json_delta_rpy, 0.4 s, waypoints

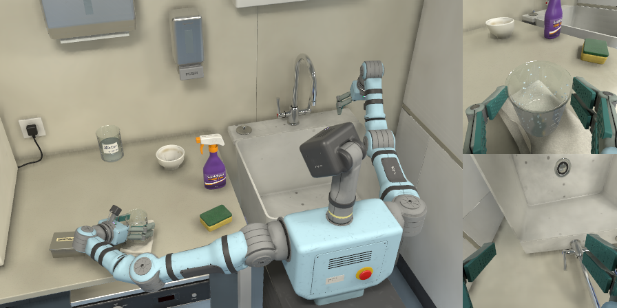R 599 -325 1086, 42 -8 -90, 20 98 0, 120. L 400 504 909, 60 -66 -46, -75 -67 -1, 93. Camera -833 472 2077, 78 -18 -60, -24 -97 -2

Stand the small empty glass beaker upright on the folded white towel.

{"right": {"position": {"x": 0.0, "y": -0.1, "z": 0.0}}, "left": {"position": {"x": -1.1, "y": 0.6, "z": 2.6}, "rotation": {"roll": 0.1, "pitch": 0.0, "yaw": 0.0}, "grip": 0.92}}
